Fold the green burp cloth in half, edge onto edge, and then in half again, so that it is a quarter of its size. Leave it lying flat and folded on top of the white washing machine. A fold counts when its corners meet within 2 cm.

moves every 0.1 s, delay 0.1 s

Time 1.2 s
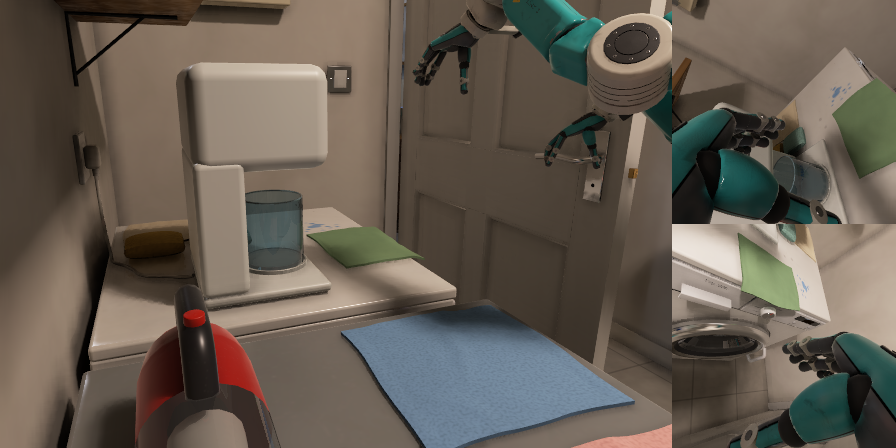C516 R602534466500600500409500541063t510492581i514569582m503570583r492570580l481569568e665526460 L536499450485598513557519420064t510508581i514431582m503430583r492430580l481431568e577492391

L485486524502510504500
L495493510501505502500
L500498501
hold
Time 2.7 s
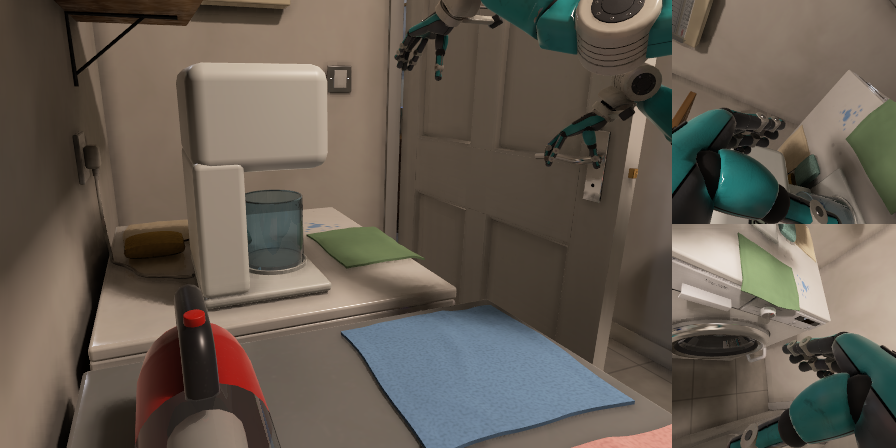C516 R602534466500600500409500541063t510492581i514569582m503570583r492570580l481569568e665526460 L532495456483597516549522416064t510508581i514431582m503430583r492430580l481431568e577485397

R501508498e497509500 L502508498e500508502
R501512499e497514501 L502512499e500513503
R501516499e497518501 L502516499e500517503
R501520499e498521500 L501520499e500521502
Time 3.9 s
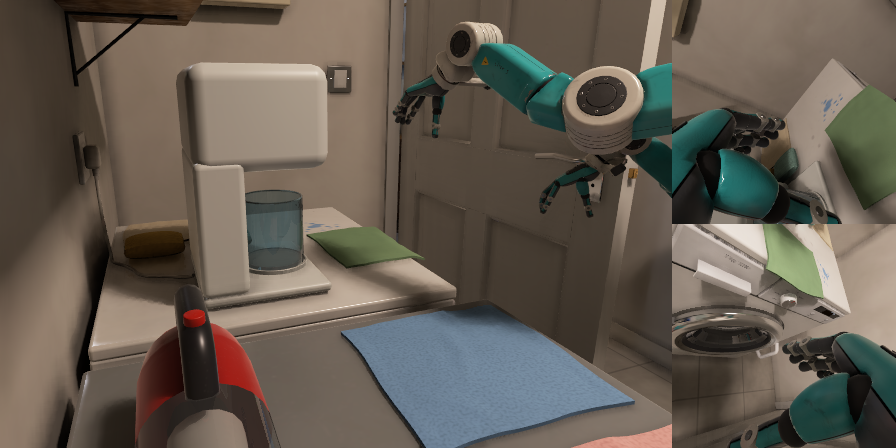C516 R602559466500600500409500541063t510492581i514569582m503570583r492570580l481569568e666550459 L532520456483597516549522416064t510508581i514431582m503430583r492430580l481431568e576512397

R501521499e498521501 L501521498e499522502
R501522499500500499500e497521501 L502520498e499521502
R501521499e497521501 L502519499e499520501
R501522499e498521500 L501520499e499521501
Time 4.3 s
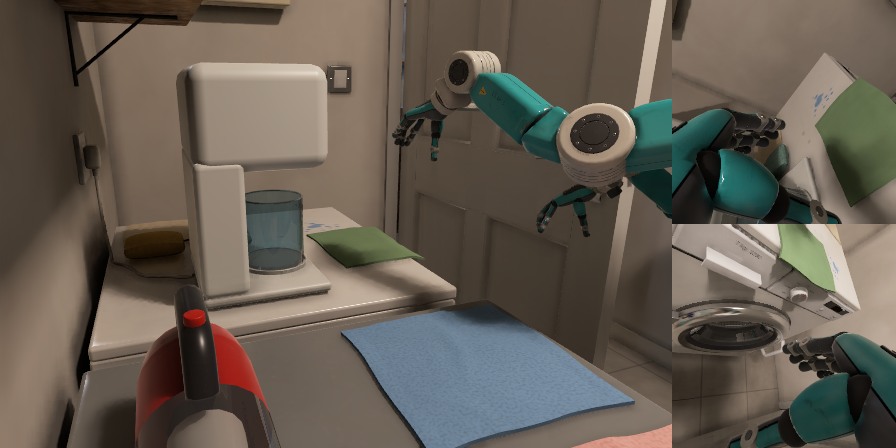C516 R602568466501600500409501541063t510492581i514569582m503570583r492570580l481569568e666558459 L532529456483597516549522416064t510508581i514431582m503430583r492430580l481431568e576522397

R501522499499500499500e497522500 L501520498e499521502
R501523499e497521501 L502521498e499522501
R501522499e497521501 L502520499e498521501
R501523499500500499500e497522501 L501520499e498521502
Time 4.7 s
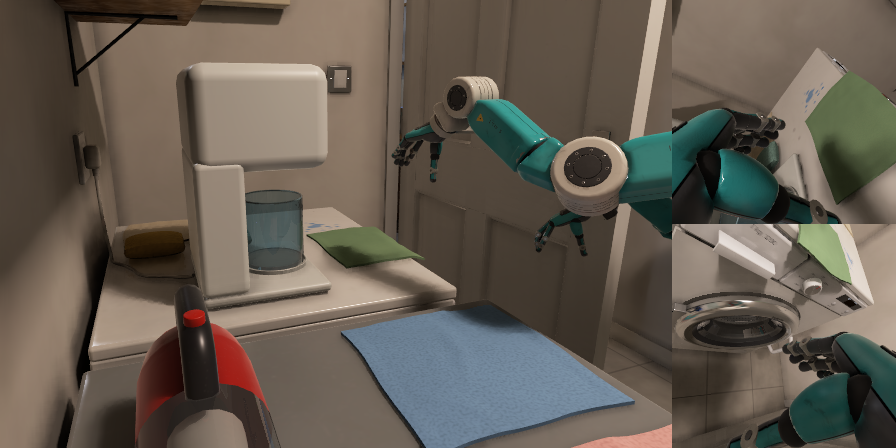C516 R603578466502600499409503541063t510492581i514569582m503570583r492570580l481569568e666567459 L532538456483597516549522416064t510508581i514431582m503430583r492430580l481431568e575532397

R501523499e497522501 L501520498e498522502
R501524499500500499500e498522501 L501521498e499523501
R501523499499500499500e497522501 L501521499e498522501
R501523499499500499500e496522501 L502520499e498522502
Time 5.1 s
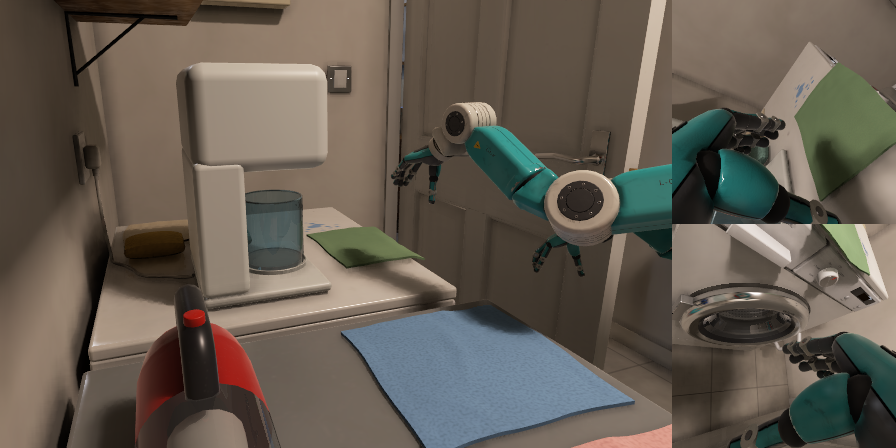C516 R603587466503600499409504541063t510492581i514569582m503570583r492570580l481569568e666574459 L532546456483597516549522416064t510508581i514431582m503430583r492430580l481431568e575540397

R501523499500500499500e497522501 L502520498e498522502
R501524499500500499500e497522501 L502521498e498523501
R501524499499500499500e497522501 L501521499e498523502
R501522499499500499500e496522501 L501519499e498521502
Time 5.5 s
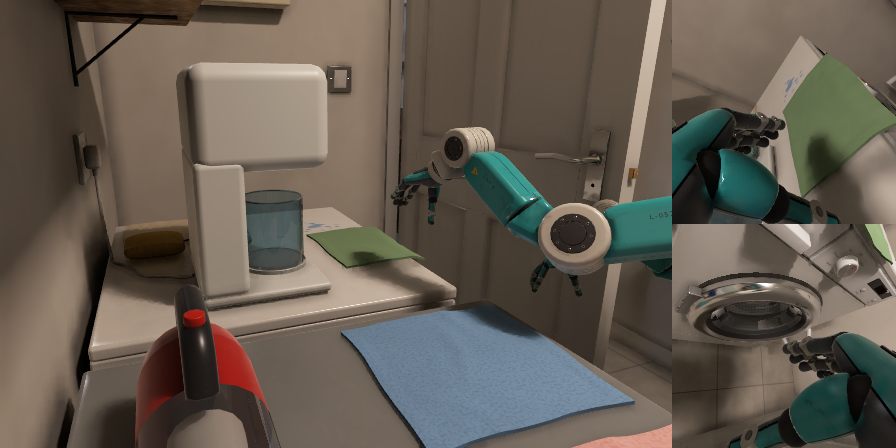C516 R603599466505600497409506541063t510492581i514569582m503570583r492570580l481569568e666586459 L532556456483597516549522416064t510508581i514431582m503430583r492430580l481431568e574552397

R501517499500500499500e494522502 L501514499e497518503
R501512499e494516502 L501509498e498513502
R501506499e496508501 L502504498e499507502
hold
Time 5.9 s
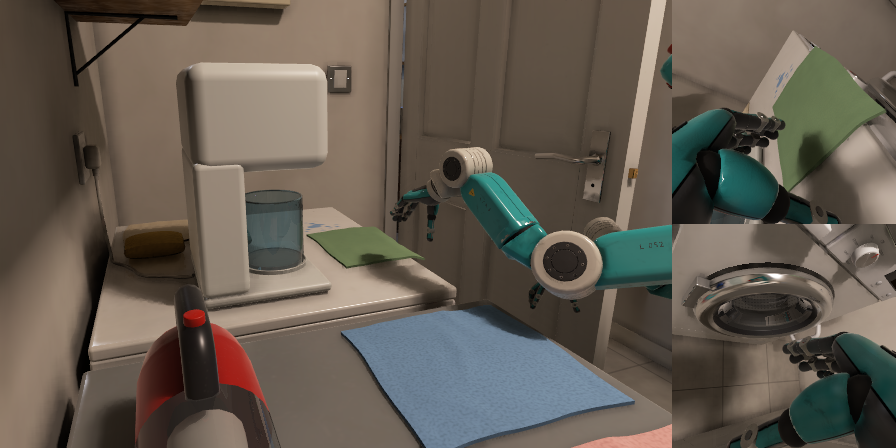C516 R603605466507600497409507541063t510492581i514569582m503570583r492570580l481569568e665593459 L532561456483597516549522416064t510508581i514431582m503430583r492430580l481431568e573558398

hold
hold
hold
Le498497498
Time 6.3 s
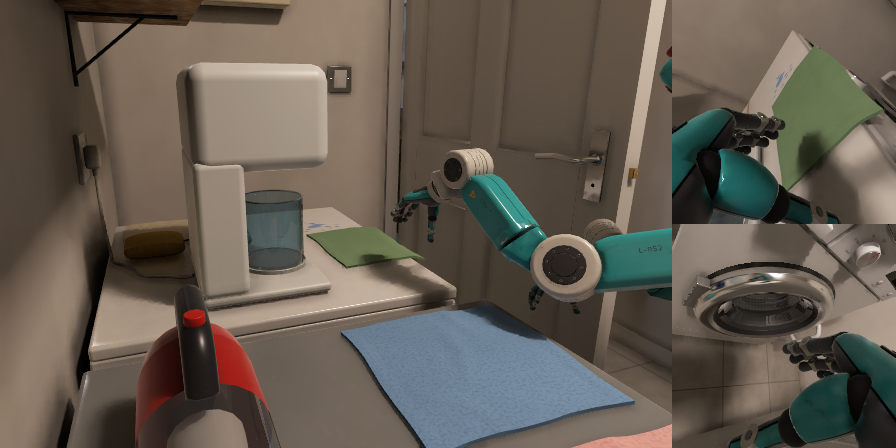C516 R603605466506600497409507541063t510492581i514569582m503570583r492570580l481569568e665592459 L532561456483597516549522416064t510508581i514431582m503430583r492430580l481431568e573559398

L501500499e493492491
Le490487486
Le490484485
Le492483486
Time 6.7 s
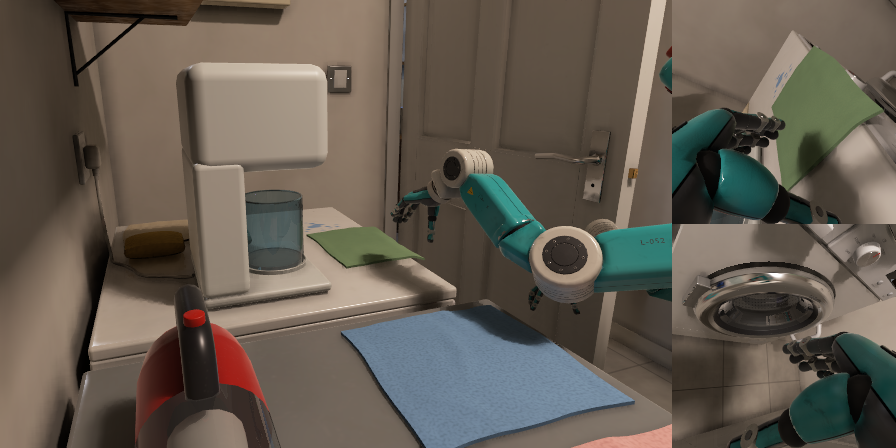C516 R603605466506600497409507541063t510492581i514569582m503570583r492570580l481569568e665593459 L532561456483597516549522416064t510508581i514431582m503430583r492430580l481431568e570556394

Le493481488
Le494480490
Le496480490
Le497479493
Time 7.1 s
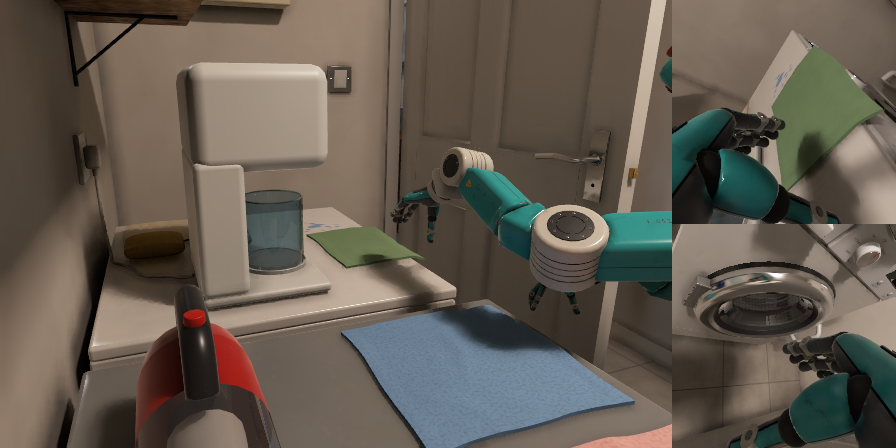C516 R603606466506600497409507541063t510492581i514569582m503570583r492570580l481569568e665593459 L532562456483597516549522416064t510508581i514431582m503430583r492430580l481431568e567546387

Le498478496
Le499481499
hold
hold
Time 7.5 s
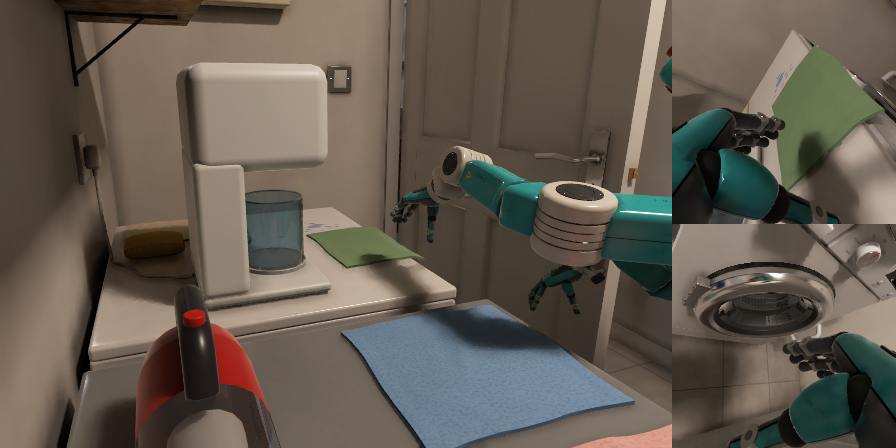C516 R603605466506600497409507541063t510492581i514569582m503570583r492570580l481569568e665592459 L532561456483597516549522416064t510508581i514431582m503430583r492430580l481431568e566538385

hold
Lt510501500
Lt522501497
Lt526501495
Lt524500493
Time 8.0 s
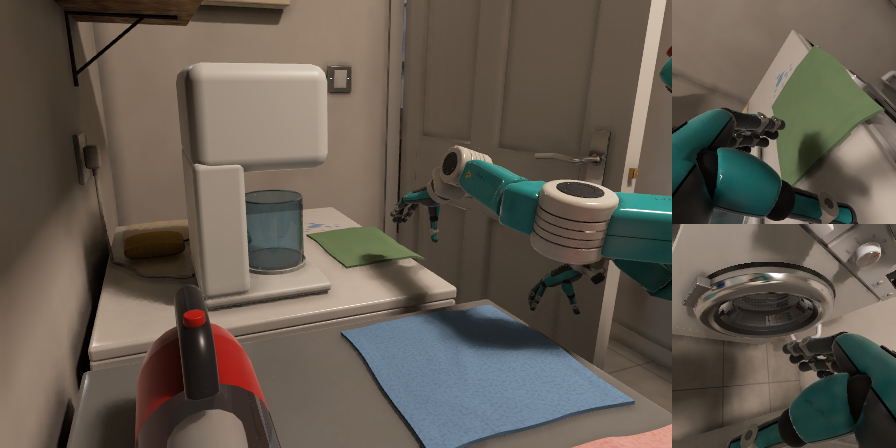C516 R603605466506600497409507541063t510492581i514569582m503570583r492570580l481569568e665592459 L532562456483597516549522416064t524509580i514431582m503430583r492430580l481431568e566539385

Lt520498492
Lt518497491
Lt517496490
Lt515496490
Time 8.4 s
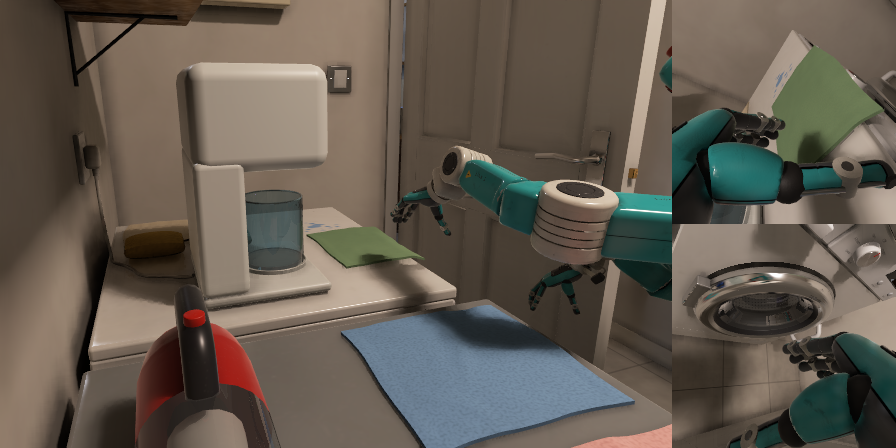C516 R603605466506600497409507541063t510492581i514569582m503570583r492570580l481569568e665592459 L532562456483597516549522416064t553506569i514431582m503430583r492430580l481431568e566539385

Lt514495488
Lt514493484
Lt514492482
Lt511492483
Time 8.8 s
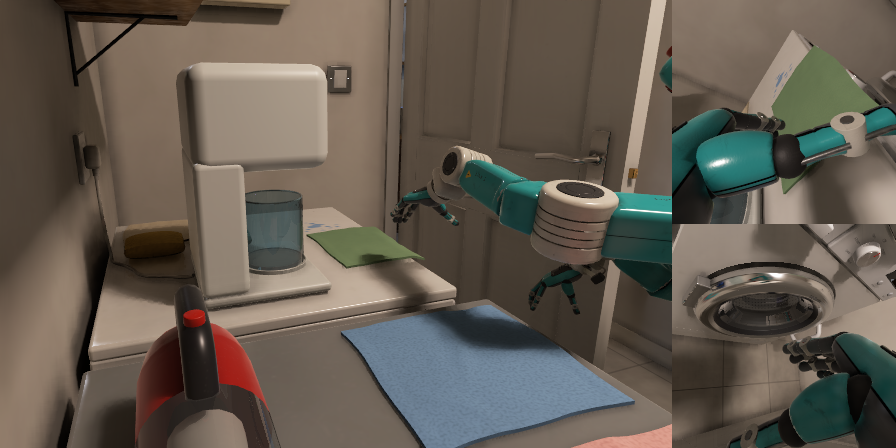C516 R603606466506600497409507541063t510492581i514569582m503570583r492570580l481569568e665592459 L532562456483597516549522416060t569500554i514431582m503430583r492430580l481431568e566539385

L500502500t508492483
L494513505501499501500t506491482
L487526510502498501500
L484532512502498502500
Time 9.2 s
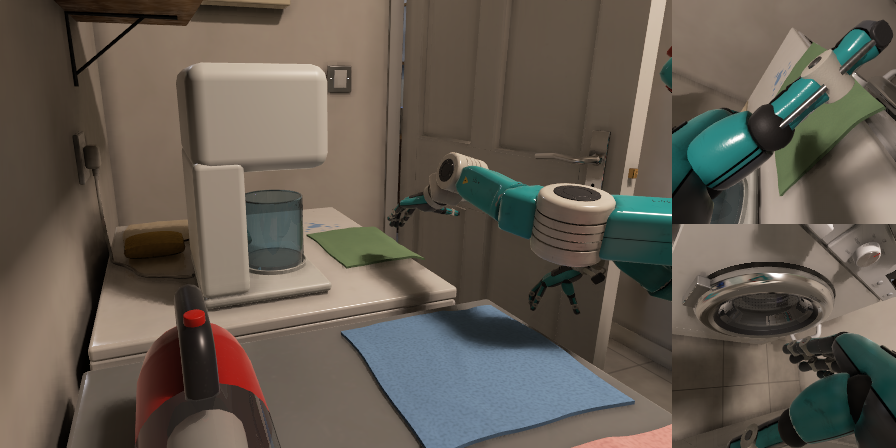C516 R603605466506600497409507541063t510492581i514569582m503570583r492570580l481569568e665592459 L529567458482597517550524417048t581488530i514431582m503430583r492430580l481431567e567542389

L485530512502498502500
L491519507
hold
hold
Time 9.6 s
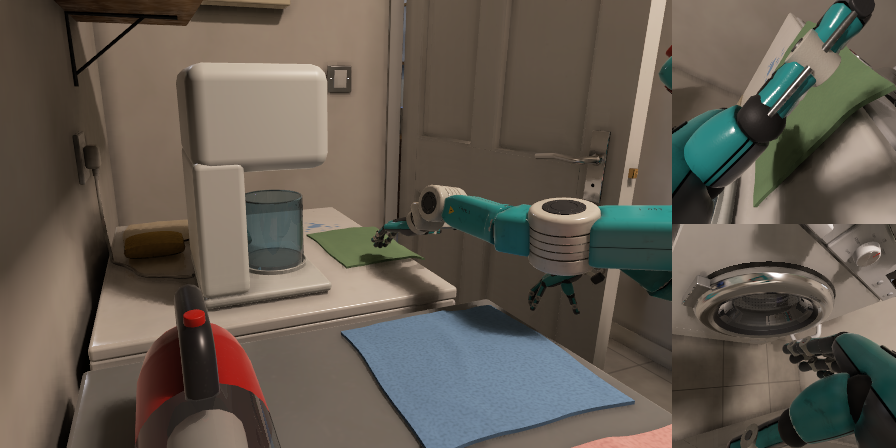C516 R603606466506600497409507541063t510492581i514569582m503570583r492570580l481569568e665592459 L524576462480596518551526418047t581487527i514431582m503430583r492430580l481431567e569546396

hold
hold
L506505499
L508511499
L507512498
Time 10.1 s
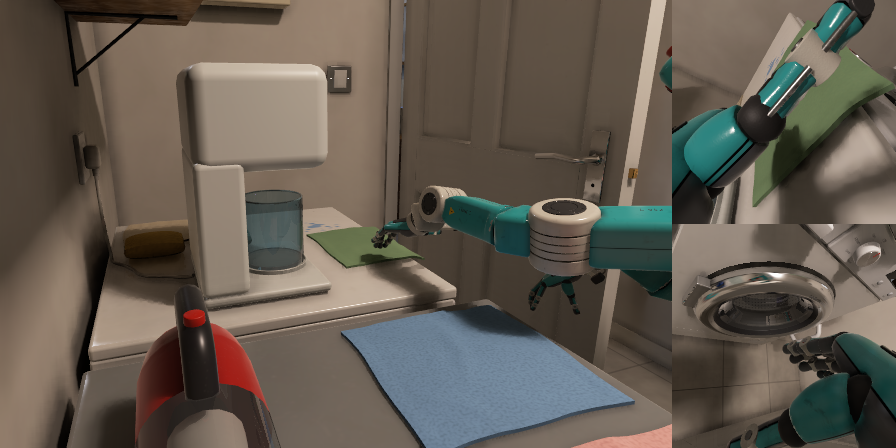C516 R603606466506600497409507541063t510492581i514569582m503570583r492570580l481569568e665592459 L525577462480596518551526418047t581487527i514431582m503430583r492430580l481431567e569547395

L504509498
L502504498
hold
hold
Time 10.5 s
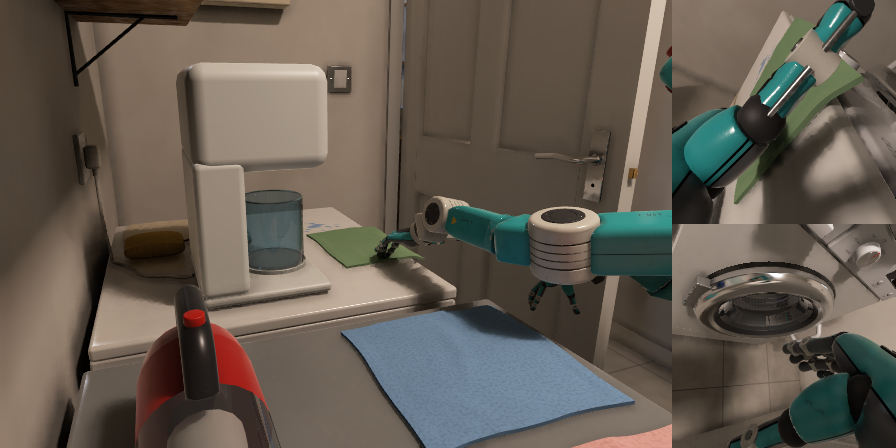C516 R603605466506600497409507541063t510492581i514569582m503570583r492570580l481569568e665592459 L526581462480596518551526418047t581487527i514430582m503430583r492430580l481431567e569549394

L502502498
L502503499
hold
hold
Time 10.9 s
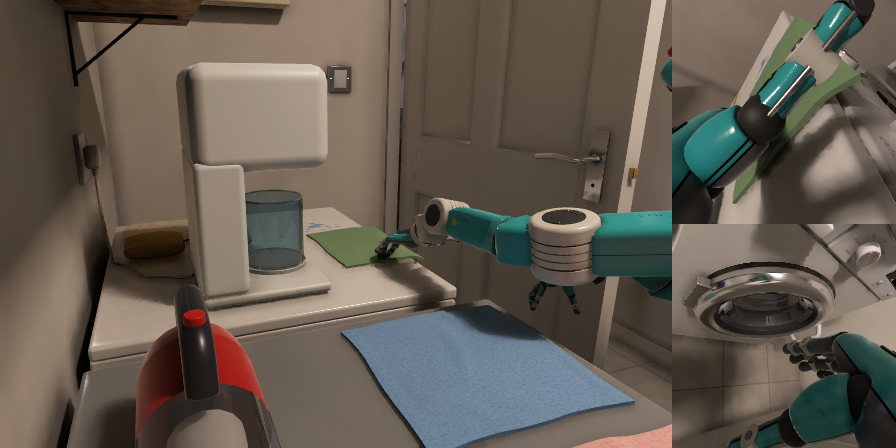C516 R603605466506600497409507541063t510492581i514569582m503570583r492570580l481569568e665592459 L526581462480596519551526418048t581487527i514429582m503429582r492430580l481431567e569549394

L504502490
L508502481e493499476
L511501472
L513501466
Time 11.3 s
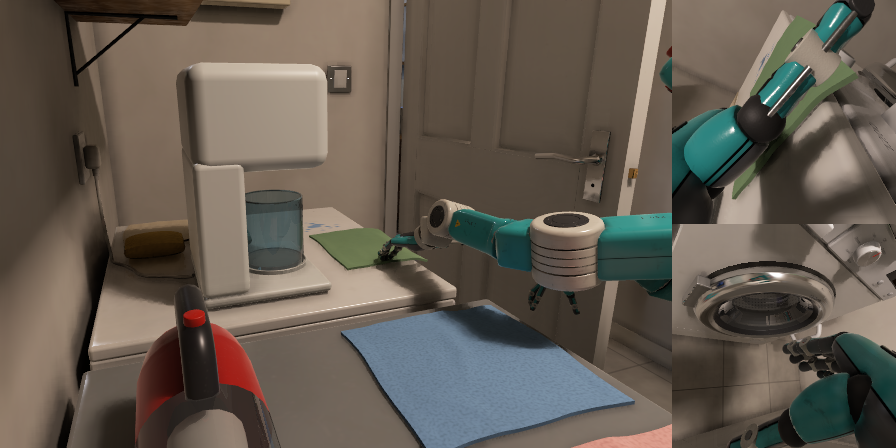C516 R603606466506600497409507541063t510492581i514569582m503570583r492570580l481569568e665593459 L528581456480596519551527418050t581487527i514428581m503427582r492430580l481431567e567549385

L514501462
L515501460500501499500
L515501460
L515501460499501499500
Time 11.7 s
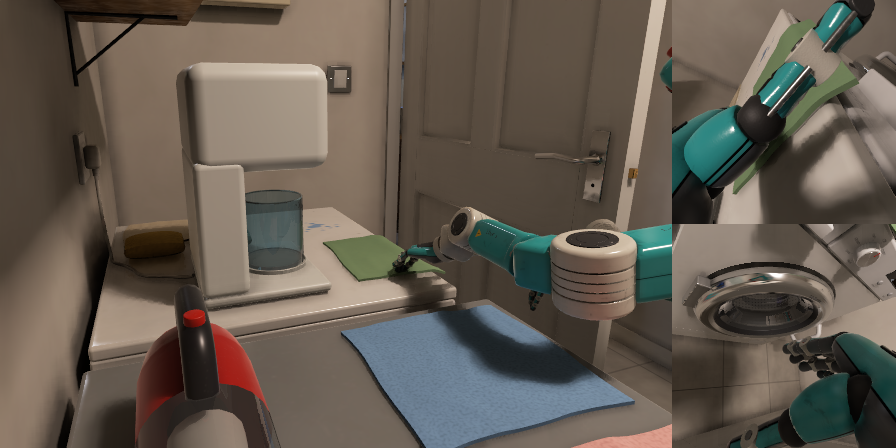C516 R603606466506600497409507541063t510492581i514569582m503570583r492570580l481569568e665593459 L533581442480596519550527418050t581487527i514428581m503427582r492430580l481431567e566549372

L514501463
L513501466
L511501472
L509500478499501500500
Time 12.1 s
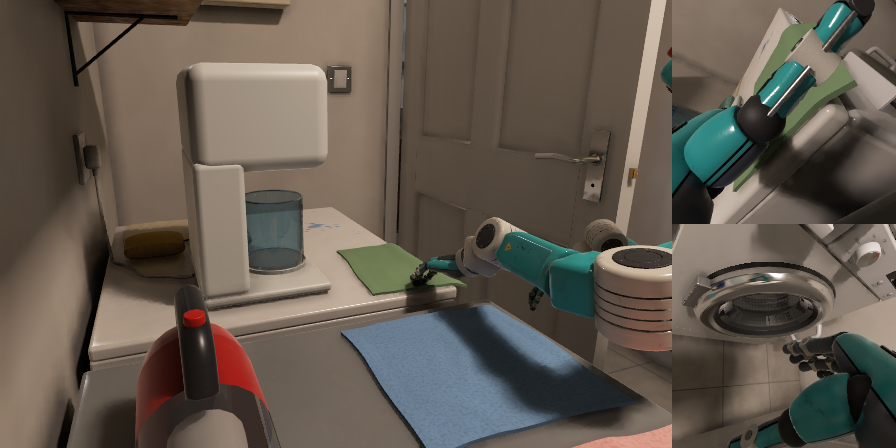C516 R603605466506600497409507541063t510492581i514569582m503570583r492570580l481569568e665593459 L539581426480596519550527417050t581487527i514428581m503427582r492430580l481431567e571549354

L505496487
L503489495500501499500
L500477501503504499500
L500470503506506500500
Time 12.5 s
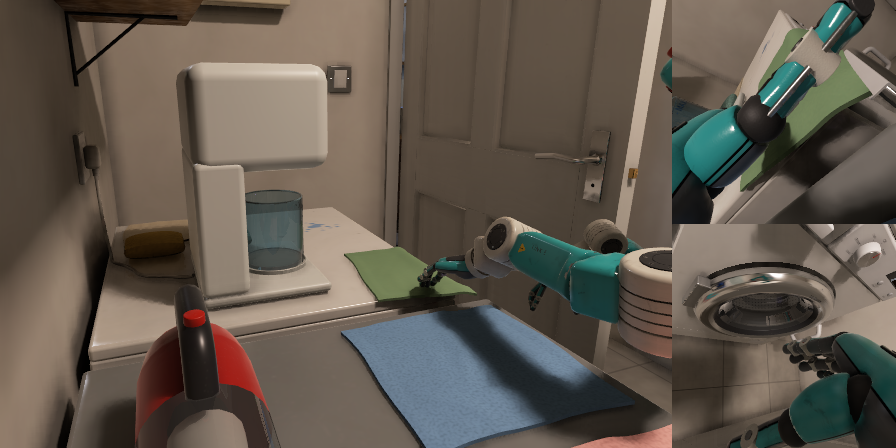C516 R603606466507600497409507541063t510492581i514569582m503570583r492570580l481569568e665593459 L539577423482596521547528416047t581487527i514430582m503430583r492430580l481431567e573546350

L500478503505505500500
hold
hold
hold
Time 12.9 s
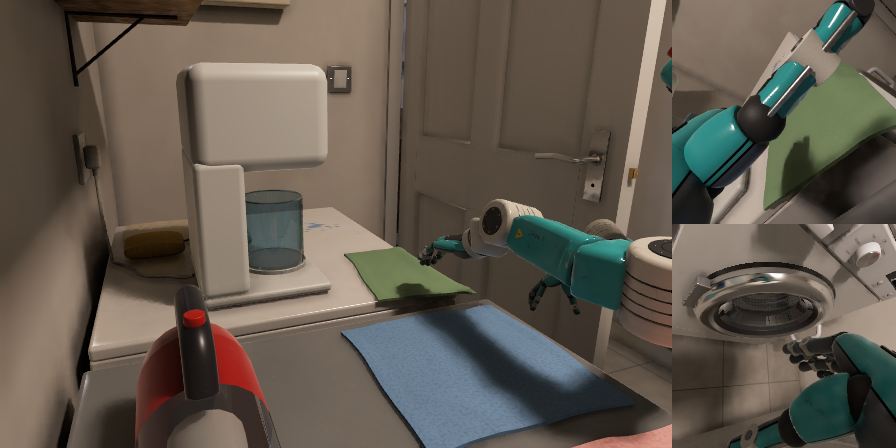C516 R603605466506600497409507541063t510492581i514569582m503570583r492570580l481569568e665593459 L539571424483595526544531416047t581487527i514430582m503430583r492430580l481431567e573545350

hold
hold
L501500501
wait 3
L498498506498500499500t493510520e495495509
L494497513496500498500t479517537
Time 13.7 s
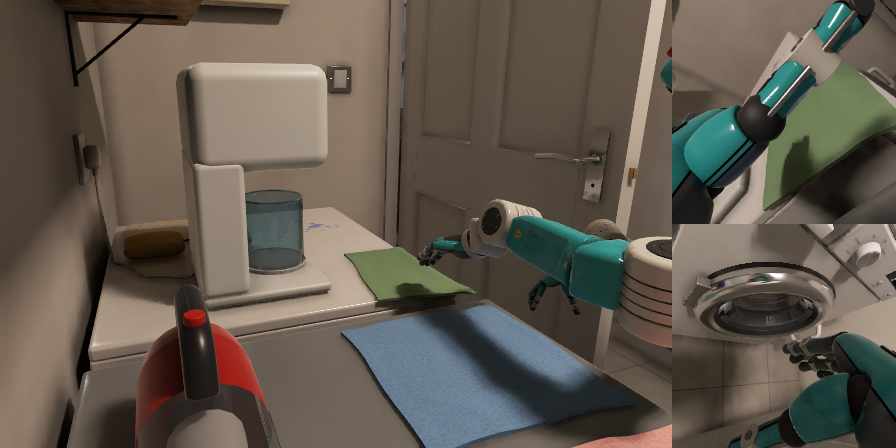C516 R603605466506600497409507541063t510492581i514569582m503570583r492570580l481569568e665593459 L539571424483595526544531415048t581487528i514430582m503430583r492430580l481431567e572544351

L492498516496499497500t460519544
R501500500 L492499515496499497500t443512535
L493498514496500498500t450505520
L493498514495500498500
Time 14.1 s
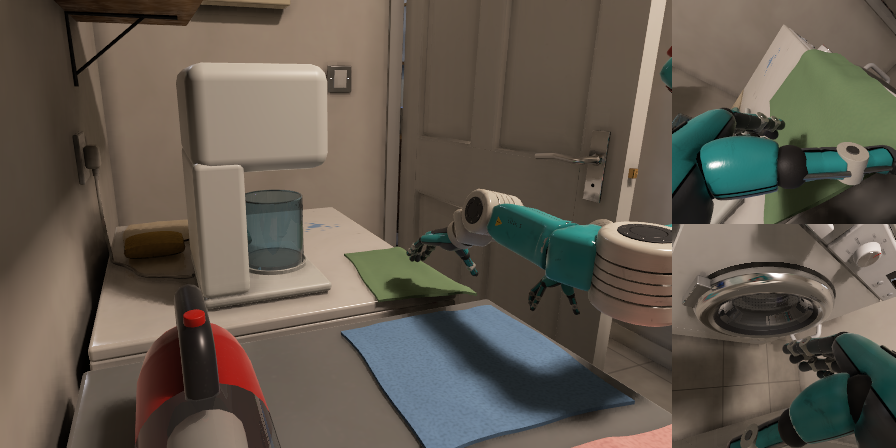C516 R603606466507600497409507541063t510492581i514569582m503570583r492570580l481569568e665592459 L535571431487597520545524414064t534509578i514430582m503430583r492430580l481431567e568543360

L493499515495499497500
L494499515496499497500t494500500l501500500
L494500514496500497500l501501501
L494500514496500498500
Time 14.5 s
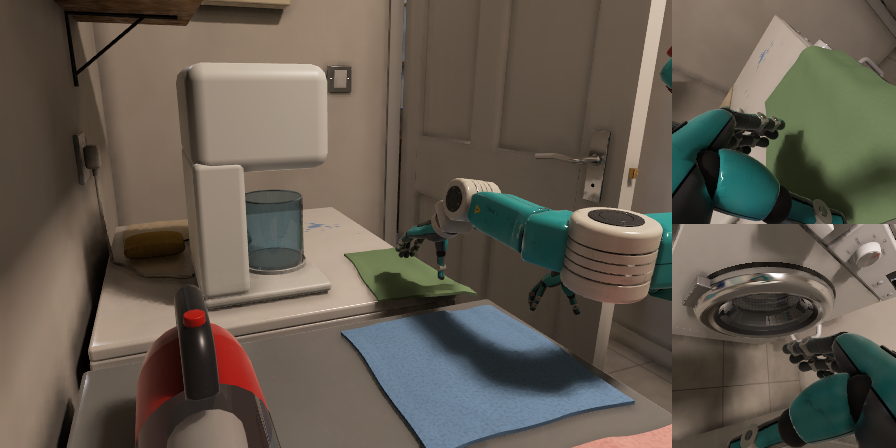C516 R603606466506600497409507541063t510492581i514569582m503570583r492570580l481569568e665592459 L532570437491599513547516413064t512508581i514430582m503430583r492430580l482432567e566541370

L495501514496500498500l500499500
L495502514496500497500
L495503514496500497500
L495503514496500498500
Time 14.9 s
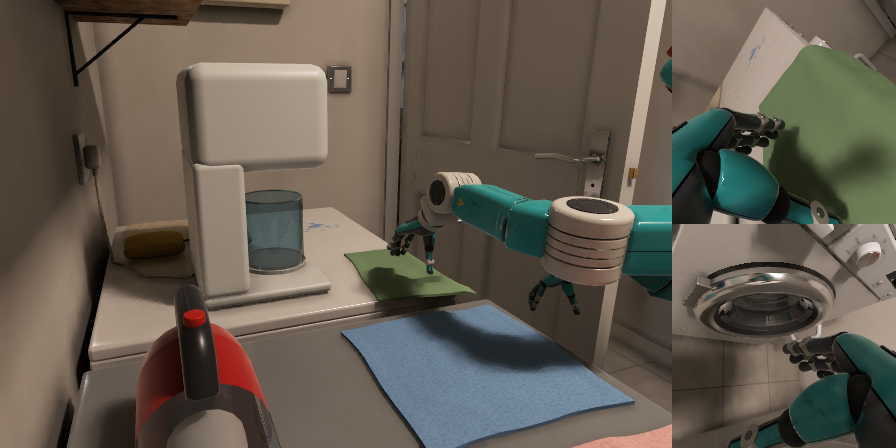C516 R603606466506600497409507541063t510492581i514569582m503570583r492570580l481569568e665592459 L529571443496600507547508412064t510508581i514430582m503430583r492430580l482431568e566541380

L496504513496500498500
L497504512497500498500
L499503508498500498500
hold
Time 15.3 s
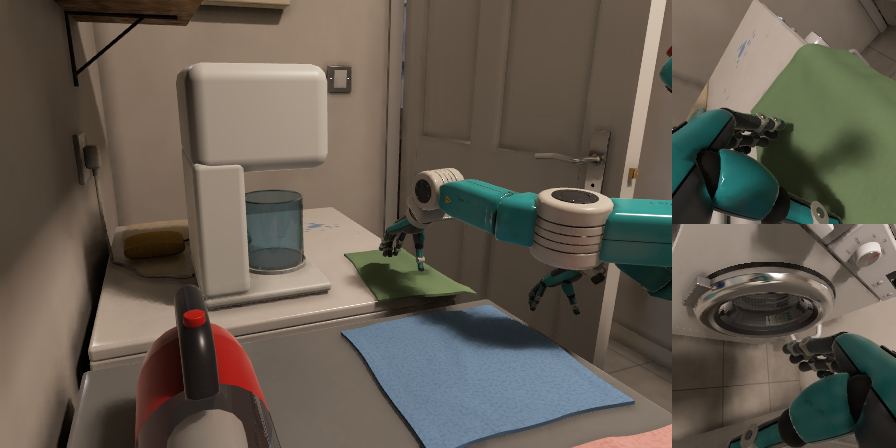C516 R603606466506600497409507541063t510492581i514569582m503570583r492570580l481569568e665592459 L527573448499600502547502412064t510508581i514430582m503430583r492430580l482431567e567541388

hold
hold
hold
L502499498
L502499497
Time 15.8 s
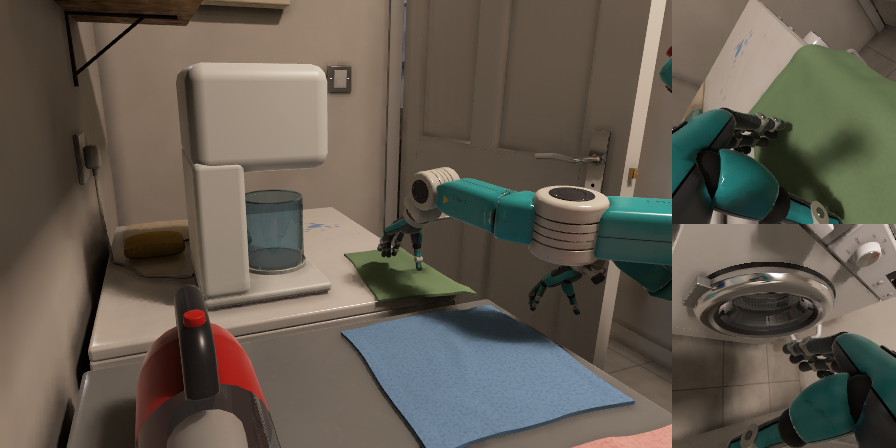C516 R603606466506600497409507541063t510492581i514569582m503570583r492570580l481569568e665592459 L526574449499600501547501412064t510508581i514430582m503430583r492430580l482431567e567541390

hold
hold
hold
L502506499
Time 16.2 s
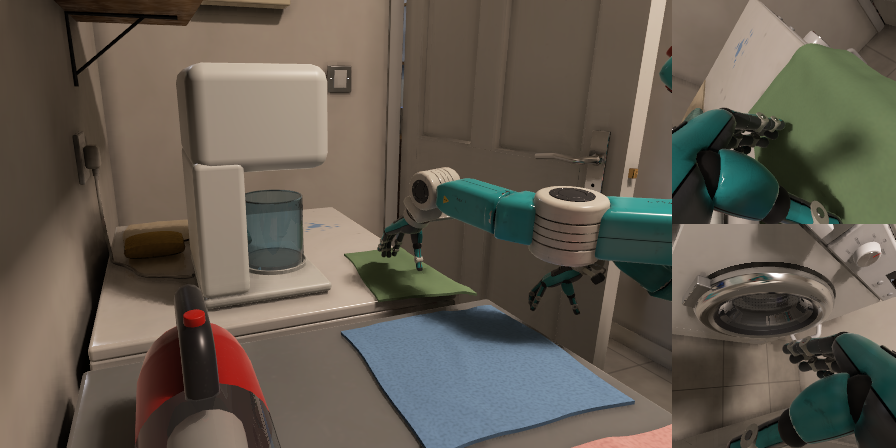C516 R603606466506600497409507541063t510492581i514569582m503570583r492570580l481569568e665592459 L526573449499600501547501412064t510508581i514430582m503430583r492430580l482431567e567541390

L502513499
L502513499
L502509498
L502505498
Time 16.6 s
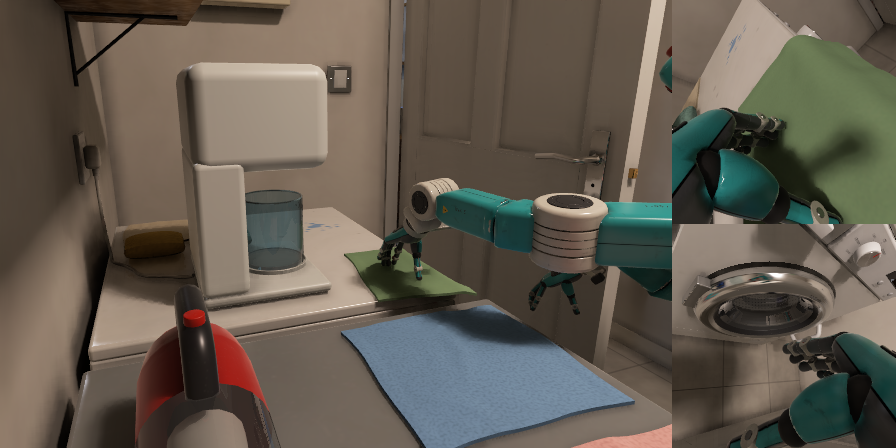C516 R603606466506600497409507541063t510492581i514569582m503570583r492570580l481569568e665592459 L526578449499600501547502412064t510508581i514430582m503430583r492430580l482431567e567544390

hold
L502502499t499499500
hold
L501502498500499500500
L499502496500495500500m500501501
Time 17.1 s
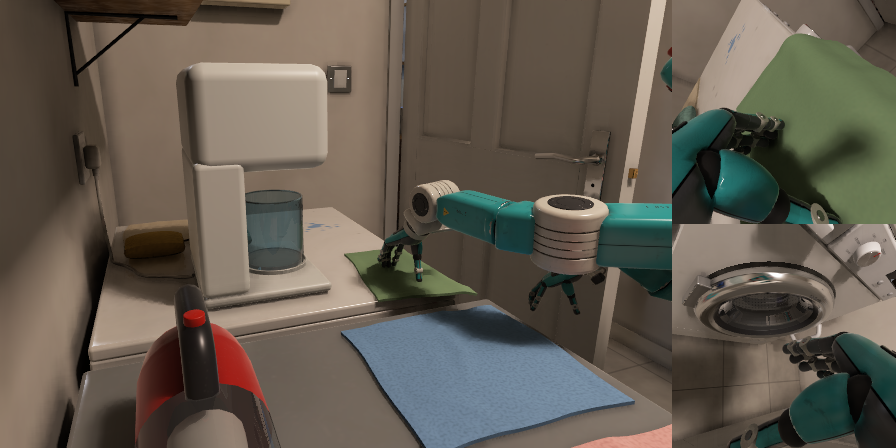C516 R603606466506600497409507541063t510492581i514569582m503570583r492570580l481569568e665592459 L527578449499600501547502412064t510509581i514430582m502429582r492430580l482431567e567544390

L496502493500491500500t500498501
L494501492500490500500
L495500493500492500500m499502501
L498493495500495500500i500501500m499503500
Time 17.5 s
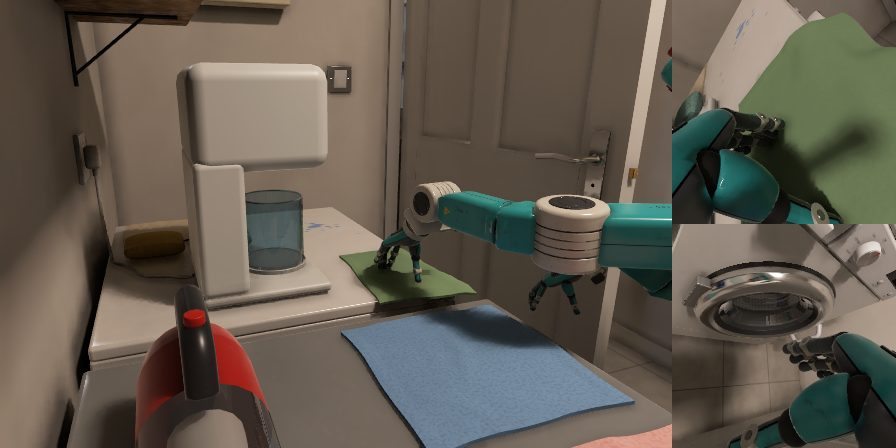C516 R603606466506600497409507541063t510492581i514569582m503570583r492570580l481569568e665592459 L524578447499600502557502418064t511509581i514430582m503429583r492430580l482431567e567543388

L500486497
L501488498t499499500m500501500
Lt500501500i500499500m500499500
hold
